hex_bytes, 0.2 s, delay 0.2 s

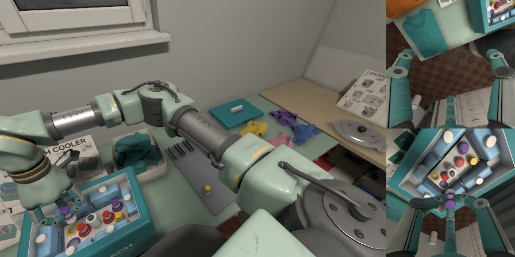R -328 444 180, -2 99 -11, 75 -6 -66, 15, tips 0 -16 146, 13 7 146, -14 7 146. L -602 189 -67, 0 100 0, 79 0 62, 142, tips 0 82 147, 71 -41 147, -71 -41 147. Base. Head -38 41. Camera 730, 0 66 75, 100 0 0

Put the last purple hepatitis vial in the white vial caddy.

7D67DF96C80A7EF818FFF800800800800800800800800800800800800800800800000800800800800800800800800800800800800800800
